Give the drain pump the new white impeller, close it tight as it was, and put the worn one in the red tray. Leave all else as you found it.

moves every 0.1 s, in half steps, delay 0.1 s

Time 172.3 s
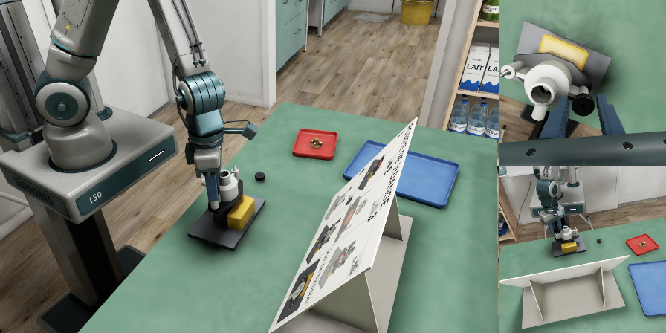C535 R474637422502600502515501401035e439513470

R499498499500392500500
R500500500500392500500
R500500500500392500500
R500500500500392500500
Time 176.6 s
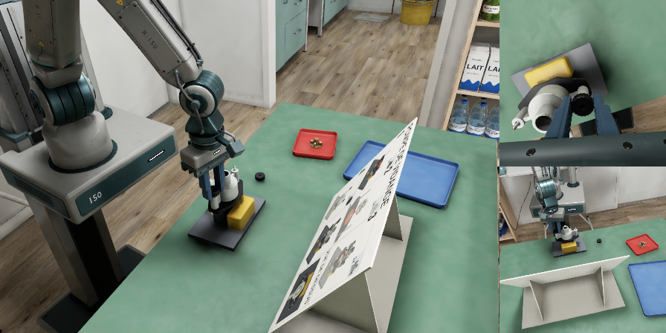C535 R475637421502600500434501425026e421509434

R500500500500542500500
R500500500500562500500
R499500501500578500500
R500500503500594500500
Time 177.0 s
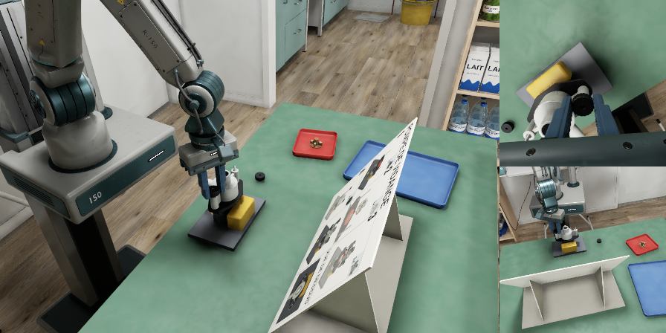C535 R475637421502600499417501444026e422509435

R500500503500604500500
R500500500500606500500
R500500500500608500500
R500498500500608500500
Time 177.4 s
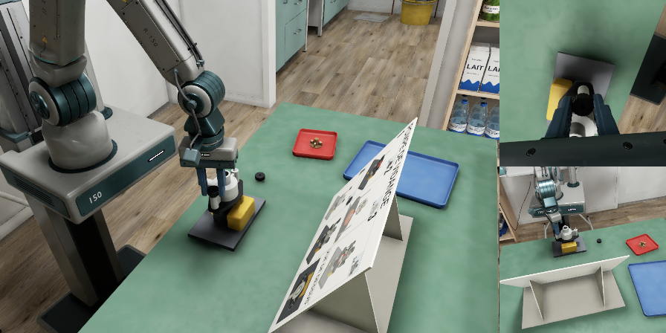C535 R475637420501600498402501520026e424509439

R499498501500608500500
R499498501500608500500
R499498501500608500500e512498527
R499498501500608500500
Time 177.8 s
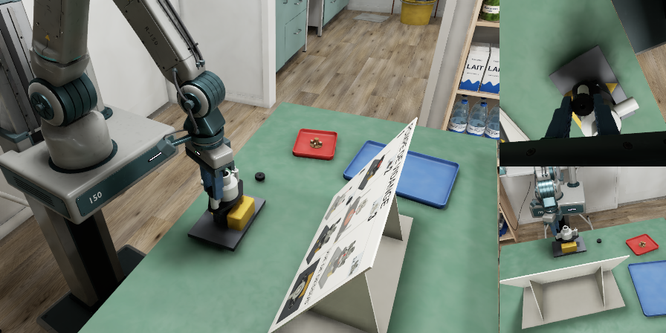C535 R474637420499600498444502583026e425508443

R499498501500608500500
R499498501500608500500
R499498501500608500500
R498498504500608500500
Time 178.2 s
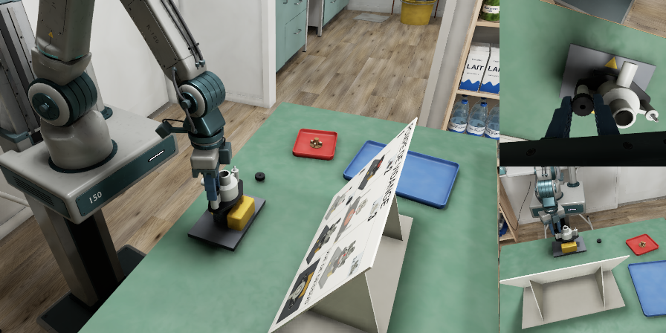C535 R474637420498600499518502598026e428508448

R498498504500608500500
R498498504500608500500
R497498503501608501500
R498498504501608501500
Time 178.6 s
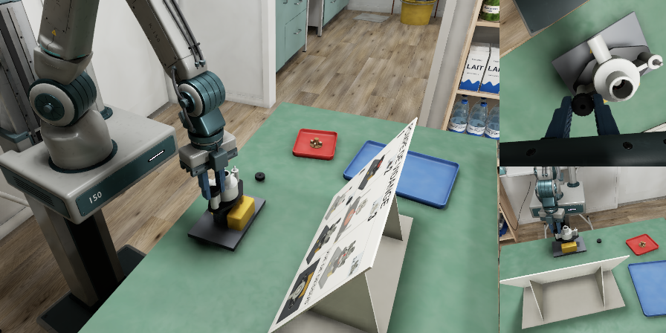C535 R473637421498600500582502558026e430509453

R498498504500608500500
R498500504500608500500
R500500503500608500500e516508532
R500500503501608499500
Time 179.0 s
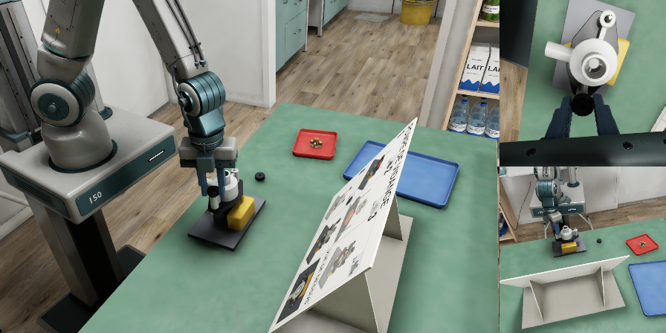C535 R473637421499600502599502484026e433510458

R501500501501608499500
R501500501501608501500
R500500500501608501500
R500500500500608500500
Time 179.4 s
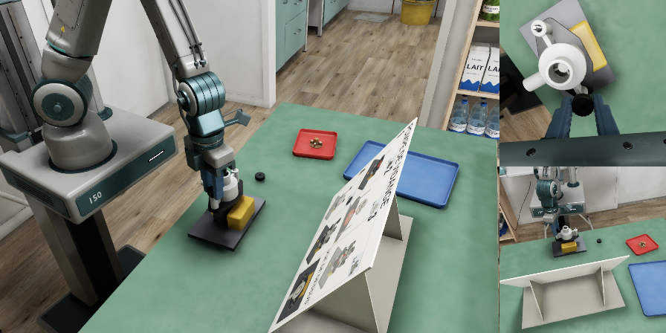C535 R474637422500600502560502420026e436511464

R501500501500608500500
R500500503500608500500
R500500503500606500500e524520543
R500500503500596500500
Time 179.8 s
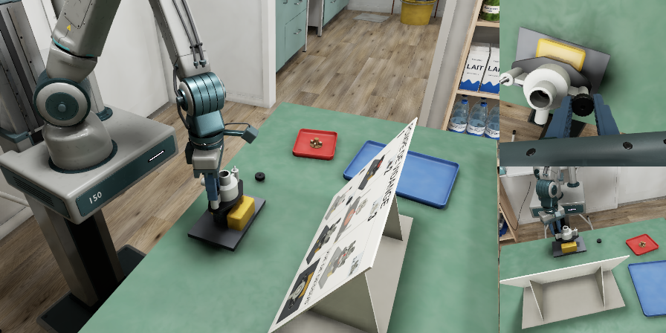C535 R475637421502600502486502401026e440514471

R501500501500580500500
R500500503500558500500
R500500503500540500500
R500500503500522500500
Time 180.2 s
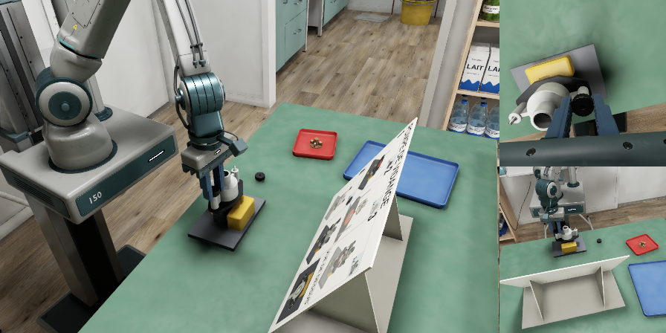C535 R475637421503600500439502421026e444518477

hold
hold
R500500503500498500495
R500500503500500500500
R500500503500510500500
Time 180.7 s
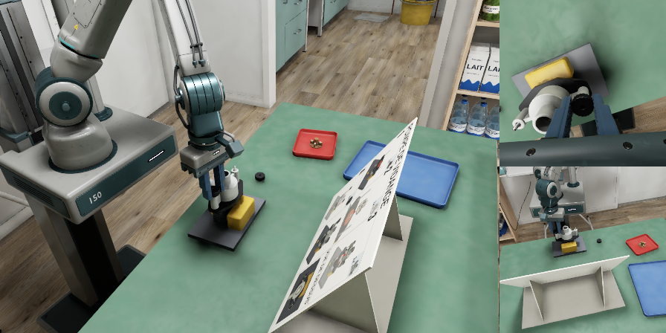C535 R475637421503600500434502425026e445518478

R500500503501520501500
R500500503501526501500
R500500503500526500500
R500500503500518500500
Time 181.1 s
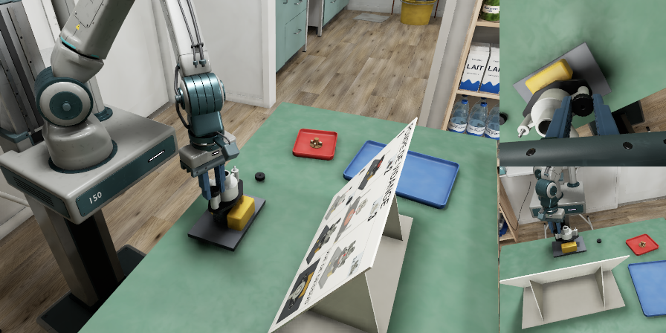C535 R475637421503600500423502436026e446520480

hold
hold
R500500503500504500492e505506509
R500500503500510500500e511512517
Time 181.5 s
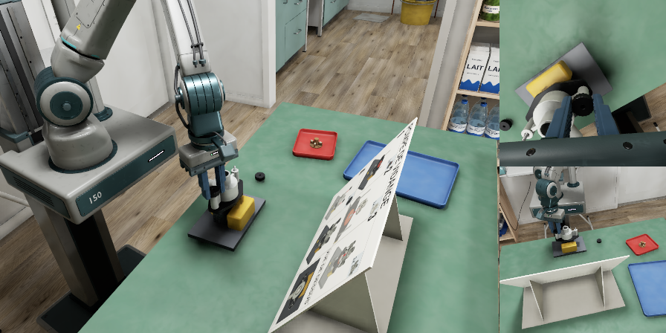C535 R475637421503600499419502441026e446520481

R500500503500520500500e516522526
R500500503500524500500e520528530
R500500503500516500500
hold
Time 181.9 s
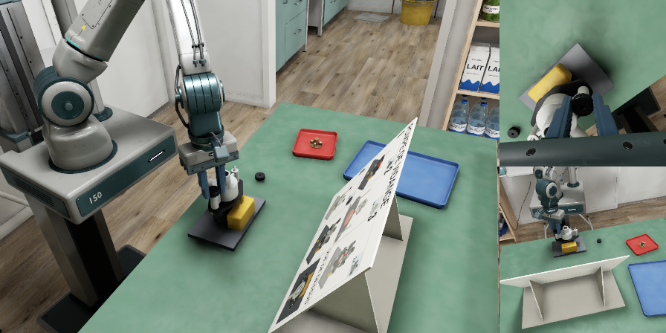C535 R475637421503600499412502452025e449524486

hold
R500500503501500501514
R500500503501500501510
hold
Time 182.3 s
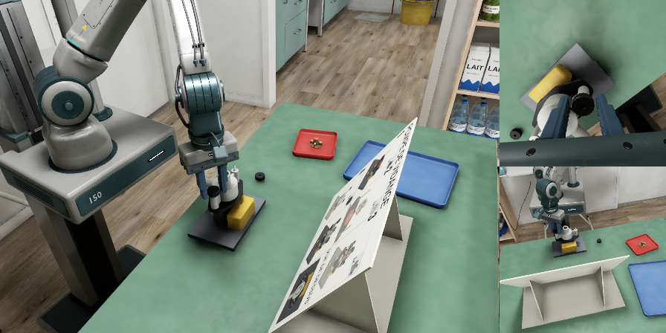C535 R475637421502600499411502454039e450525487

hold
hold
hold
R501500499500482500500
R500500497500464500500
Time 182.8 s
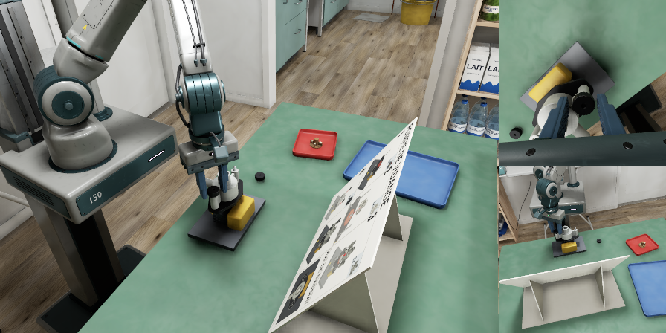C535 R475637421502600499412501453035e450525487

R499498499500446500500
R497498500500434500500
R500498500500430500500
R500500500500436500500
